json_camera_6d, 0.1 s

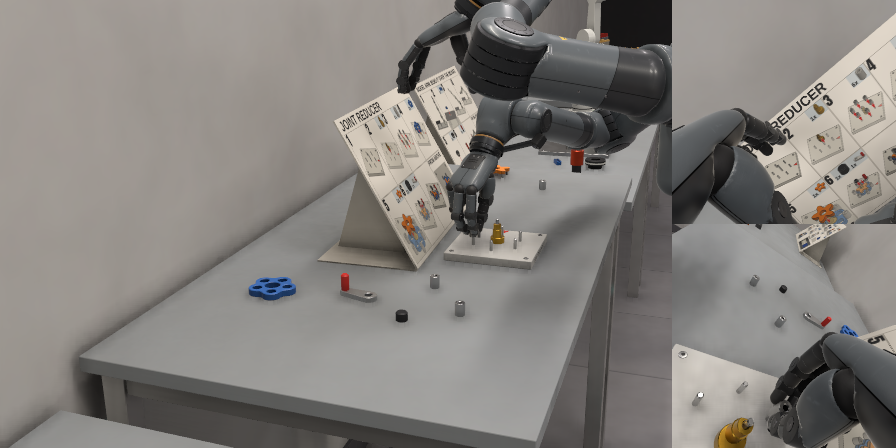R 257 5 1595, 3 96 27, -68 22 -70, 7, tips 16 34 123, 24 57 124, 6 57 124, -14 43 56. L 185 -245 1523, 3 95 31, 91 9 -40, 96, tips 17 13 122, 29 -106 123, 6 -107 125, -18 -107 121. Camera 1373, -3 -95 -31
{"right": {"position": [0.257, 0.005, 1.595], "rotation": [0.731, 0.161, -0.663, -0.681, 0.218, -0.699], "gripper": 0.007, "thumb": [0.016, 0.034, 0.123], "index": [0.024, 0.057, 0.124], "middle": [0.006, 0.057, 0.124], "ring": [-0.014, 0.043, 0.056]}, "left": {"position": [0.185, -0.245, 1.523], "rotation": [0.405, -0.293, 0.866, 0.914, 0.094, -0.395], "gripper": 0.096, "thumb": [0.017, 0.013, 0.122], "index": [0.029, -0.106, 0.123], "middle": [0.006, -0.107, 0.125], "ring": [-0.018, -0.107, 0.121]}}

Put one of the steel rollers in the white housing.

{"right": {"position": [0.257, 0.006, 1.595], "rotation": [0.731, 0.160, -0.663, -0.681, 0.219, -0.699], "gripper": 0.000, "thumb": [0.017, 0.045, 0.120], "index": [0.023, 0.051, 0.122], "middle": [0.006, 0.051, 0.121], "ring": [-0.013, 0.042, 0.056]}, "left": {"position": [0.185, -0.245, 1.523], "rotation": [0.405, -0.293, 0.866, 0.914, 0.094, -0.395], "gripper": 0.096, "thumb": [0.017, 0.013, 0.122], "index": [0.029, -0.106, 0.123], "middle": [0.006, -0.107, 0.125], "ring": [-0.018, -0.107, 0.121]}}
